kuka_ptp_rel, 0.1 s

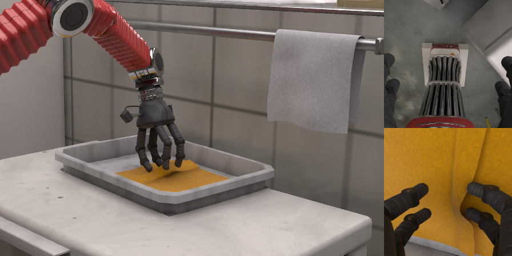R joints -14 133 -24 79 -49 67 120, 378 -709 43, -23 -19 -95, 73 61 -30, 47, tips 19 -31 147, 18 32 147, -18 31 146, -18 -31 147. L joints 116 11 -77 89 -73 106 -8, 471 -22 183, 0 0 -100, 0 -100 0, 126, tips 18 74 147, 18 -74 147, -18 -74 147, -18 74 147. Torso joints 296. Camera -1071 -711 455, 97 -4 -22, -4 -100 2

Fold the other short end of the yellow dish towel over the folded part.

R: PTP_REL {A1 1.16, A2 -0.20, A3 -1.04, A4 -0.01, A5 -0.21, A6 0.19, A7 -0.71}
R: GRIP(46.5)
